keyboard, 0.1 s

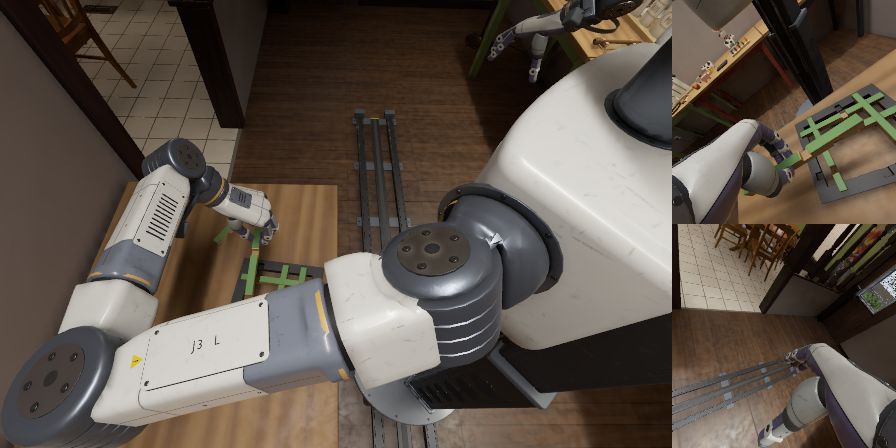R 456 455 741, 0 100 0, -64 0 77, 96, tips 15 -12 123, 21 106 124, 4 106 125, -13 107 122, -28 104 102. L -153 588 316, -6 100 -3, -100 -6 -1, 8, tips 15 -37 123, 23 -60 125, 5 -60 124, -10 -43 56, -22 -41 51. Base. Camera 733, 3 86 51, 100 -3 0

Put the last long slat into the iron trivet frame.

L> a4 f1 s11 e2 j1 x8
